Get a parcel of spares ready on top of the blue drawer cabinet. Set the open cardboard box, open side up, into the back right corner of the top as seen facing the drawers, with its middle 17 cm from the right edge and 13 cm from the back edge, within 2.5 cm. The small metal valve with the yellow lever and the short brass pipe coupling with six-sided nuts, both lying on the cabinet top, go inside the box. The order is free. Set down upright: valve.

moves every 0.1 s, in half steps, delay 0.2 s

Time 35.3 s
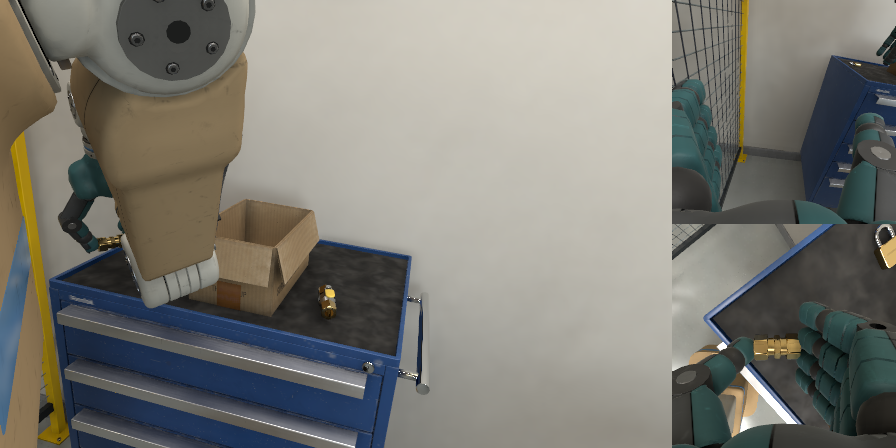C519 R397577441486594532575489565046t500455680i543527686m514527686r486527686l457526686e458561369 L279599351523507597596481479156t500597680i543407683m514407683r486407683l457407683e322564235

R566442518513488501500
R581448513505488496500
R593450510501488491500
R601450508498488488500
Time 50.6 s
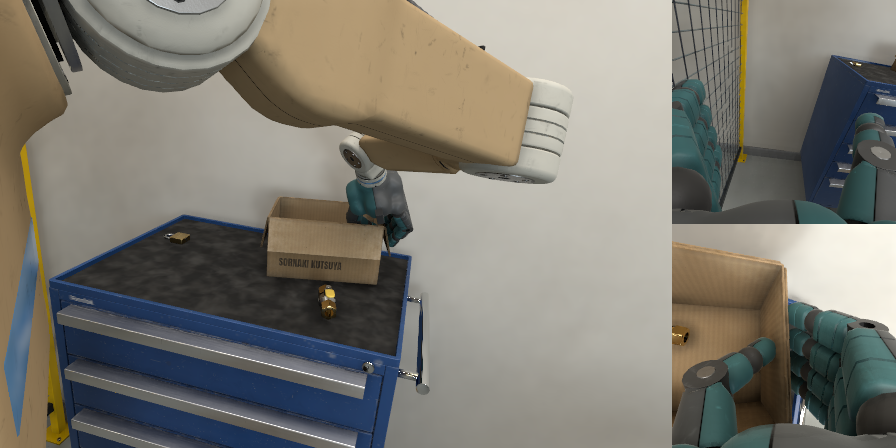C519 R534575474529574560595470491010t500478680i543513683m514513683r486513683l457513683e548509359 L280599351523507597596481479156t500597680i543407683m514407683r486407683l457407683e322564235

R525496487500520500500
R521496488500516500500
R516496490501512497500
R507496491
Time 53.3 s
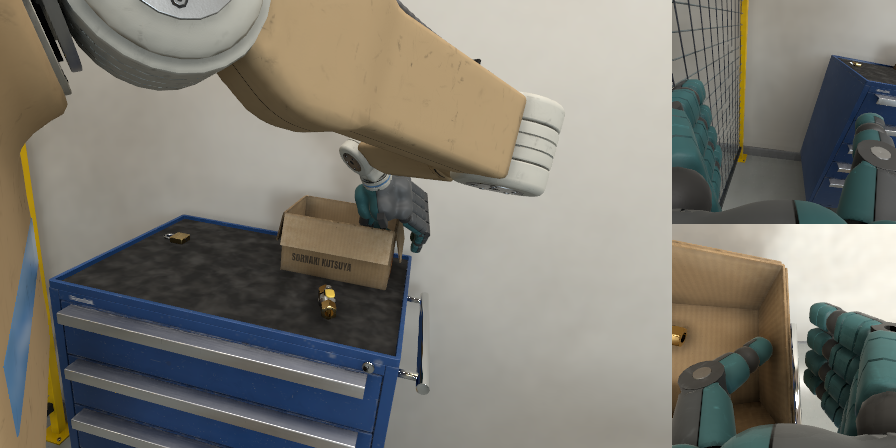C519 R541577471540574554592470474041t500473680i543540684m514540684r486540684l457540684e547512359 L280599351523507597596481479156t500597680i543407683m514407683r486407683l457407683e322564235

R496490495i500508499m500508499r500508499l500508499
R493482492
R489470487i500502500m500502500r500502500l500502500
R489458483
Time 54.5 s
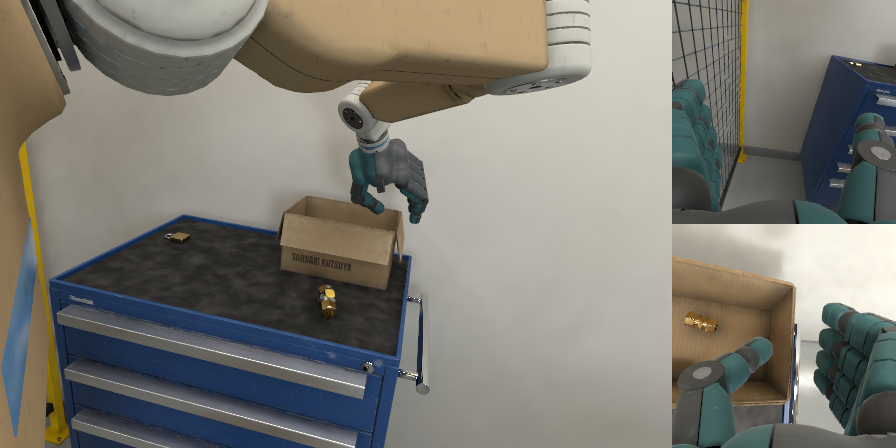C519 R532560470529580553596473488051t500473680i543550684m514550684r486550684l457550684e548486362 L280599351523507597596481479156t500597680i543407683m514407683r486407683l457407683e322564235

R449490455477490508500
R444486433475494507500
R443484421472498506500
R444486416470498507500
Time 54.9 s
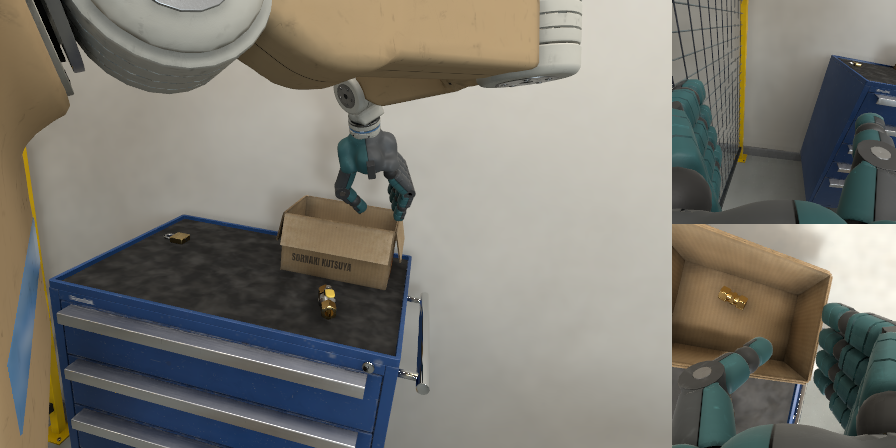C519 R520559462520589540598478501051t500473680i543550684m514550684r486550684l457550684e547481363 L280599351523507597596481479156t500597680i543407683m514407683r486407683l457407683e322564235

R448494417473498508500
R454506421473498508500
R462522425473498508500
R467540429475498507500
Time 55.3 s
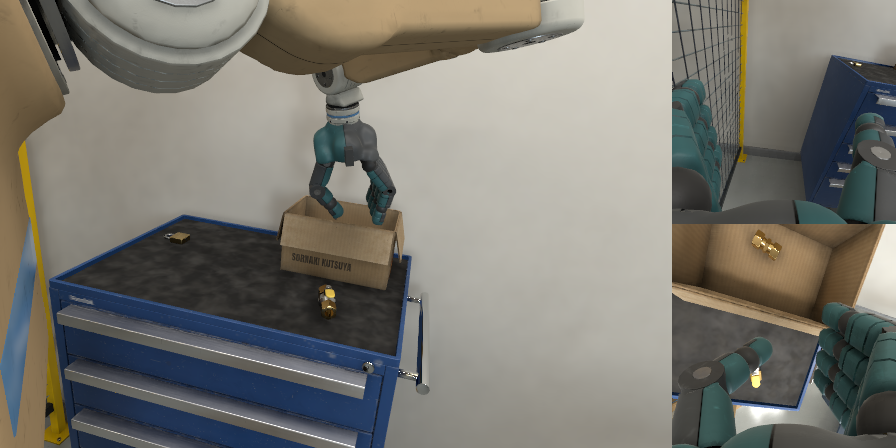C519 R508559445515596522598483507051t500473680i543550684m514550684r486550684l457550684e545476364 L280599351523507597596481479156t500597680i543407683m514407683r486407683l457407683e322564235

R477558438479498506500
R485570448483498506500
R491568459487498505500
R494560466491498503500
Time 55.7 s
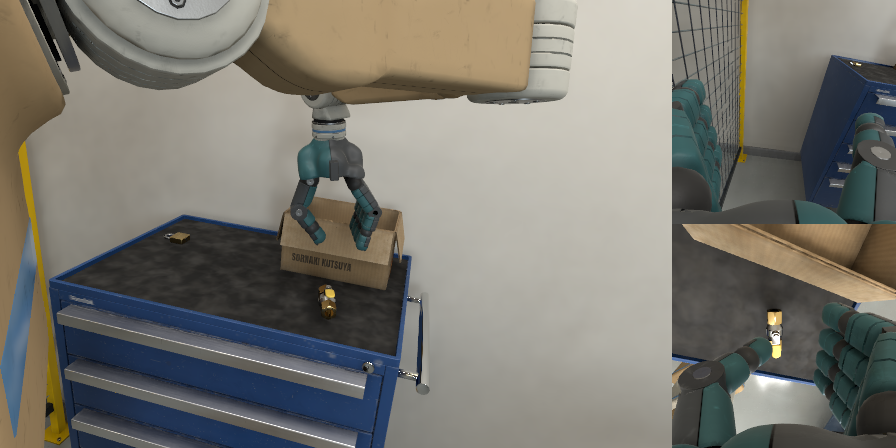C519 R502572432510599506599489511051t500473680i543550684m514550684r486550684l457550684e547494363 L280599351523507597596481479156t500597680i543407683m514407683r486407683l457407683e322564235

R494546477494498502500
R496532484
R499514492498500501500
hold
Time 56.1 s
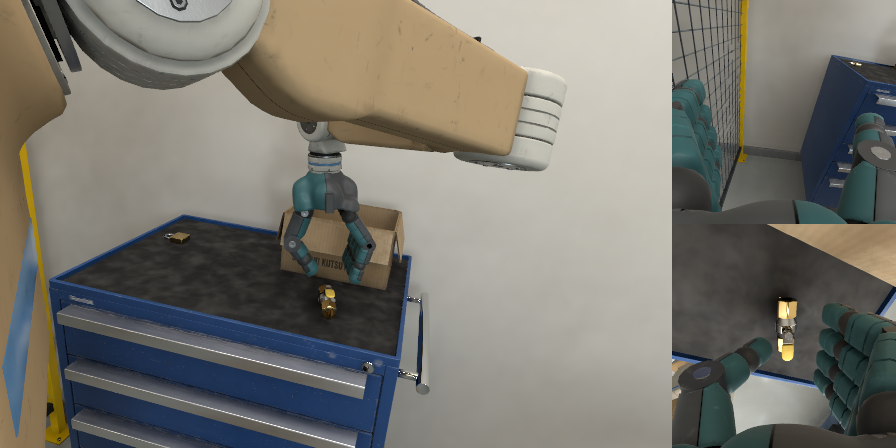C519 R500583428508600501599492513051t500473680i543550684m514550684r486550684l457550684e547508361 L280599351523507597596481479156t500597680i543407683m514407683r486407683l457407683e322564235

hold
hold
hold
R499506496
R499518496502502499500
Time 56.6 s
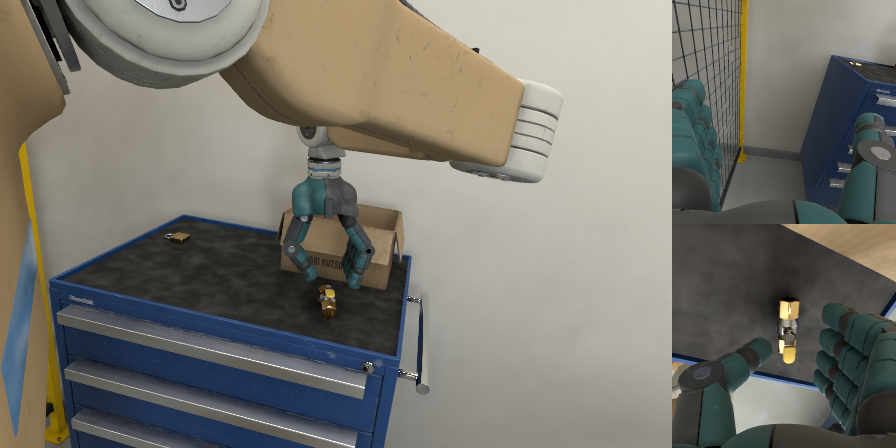C519 R500584428508600501599492513051t500473680i543550684m514550684r486550684l457550684e547509361 L280599351523507597596481479156t500597680i543407683m514407683r486407683l457407683e322564235

R499526496
R499528496
R499528496
R500526496500502500500
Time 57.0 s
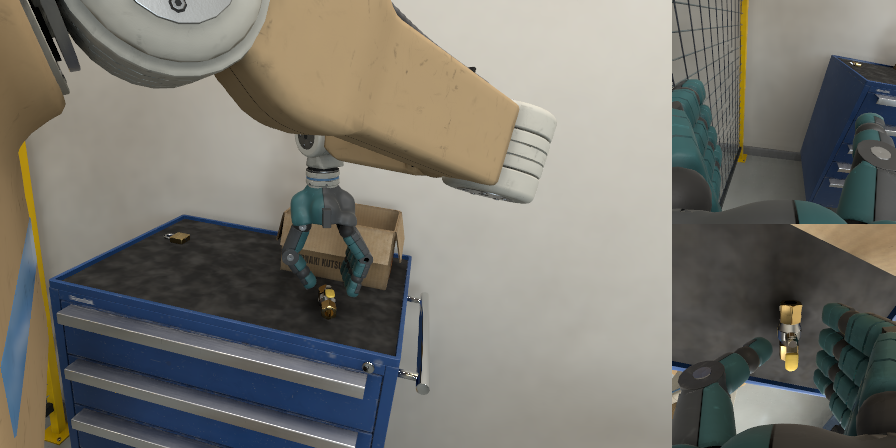C519 R500590428508600501599492512051t500473680i543550684m514550684r486550684l457550684e545517360 L280599351523507597596481479156t500597680i543407683m514407683r486407683l457407683e322564235

R500522496
R500514496
R500506496
hold
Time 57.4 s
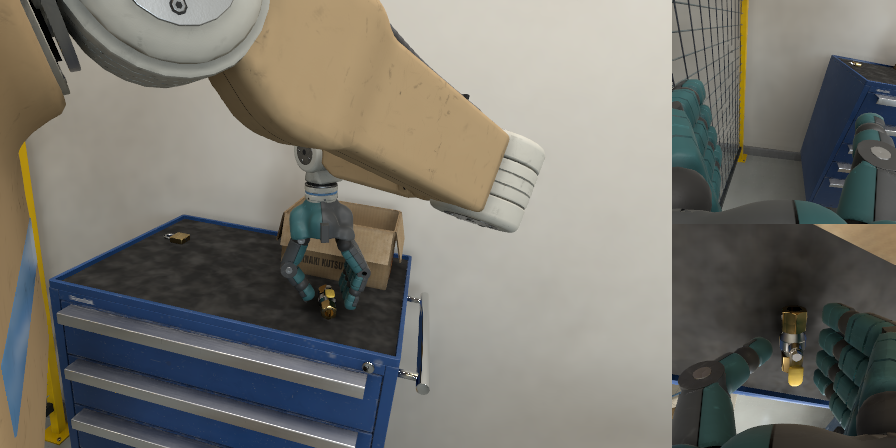C519 R500596428508600501599492511051t500473680i543550684m514550684r486550684l457550684e543523359 L280599351523507597596481479156t500597680i543407683m514407683r486407683l457407683e322564235

hold
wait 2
R499496498502498499500
R499498498
R499502496
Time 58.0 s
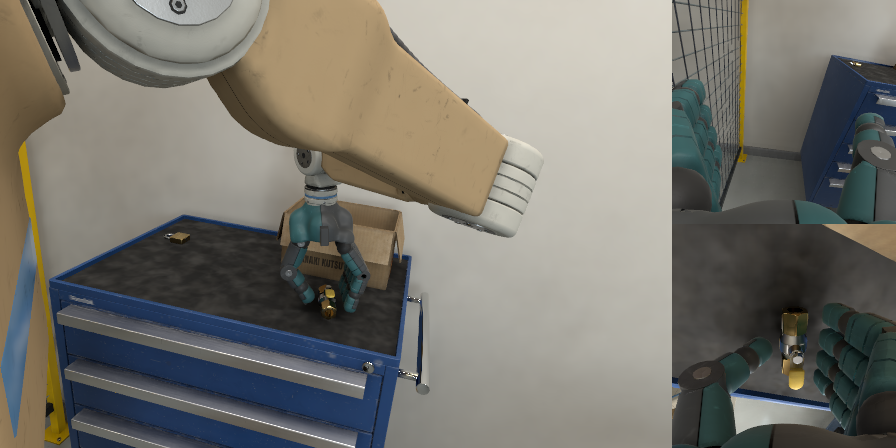C519 R500596428508600501599492511051t500473680i543550684m514550684r486550684l457550684e543523359 L280599351523507597596481479156t500597680i543407683m514407683r486407683l457407683e322564235

R500506496
R500508496
R500508496
R499506498
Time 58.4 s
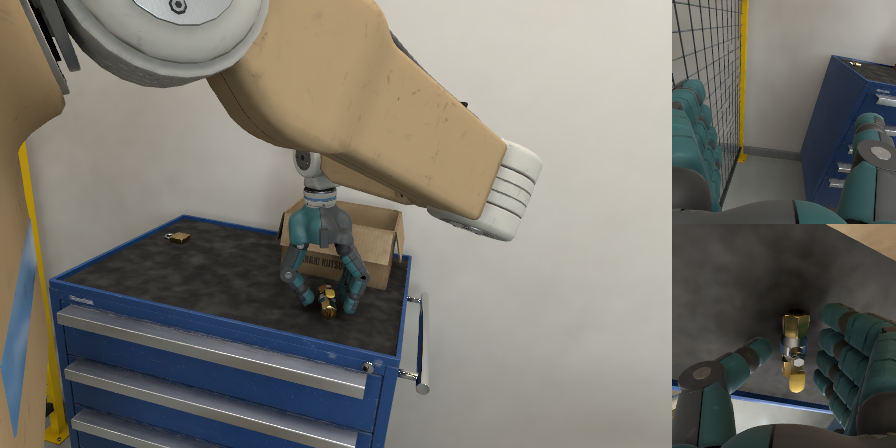C519 R500598428508600502599492512051t500473680i543550684m514550684r486550684l457550684e543525358 L280599351523507597596481479156t500597680i543407683m514407683r486407683l457407683e322564235

R499506498
R500496496
hold
Rt500499501
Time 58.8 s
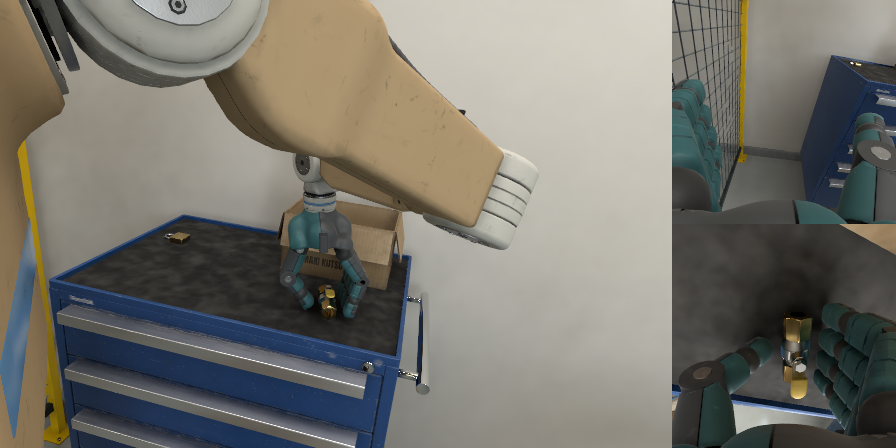C519 R500599427508600502599492512050t500474680i543550684m514550684r486550684l457550684e543526358 L280599351523507597596481479156t500597680i543407683m514407683r486407683l457407683e322564235

hold
R501496497
Rt500499500
hold
R508496499t500499500
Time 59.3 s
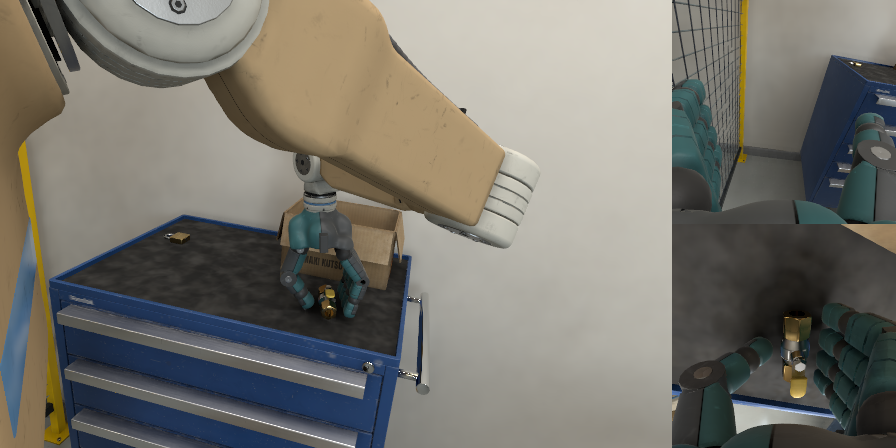C519 R500599427508600502599492512051t500473681i543550684m514550684r486550684l457550684e543526358 L280599351523507597596481479156t500597680i543407683m514407683r486407683l457407683e322564235

R517496500
hold
R503496497
hold
Rt500501499
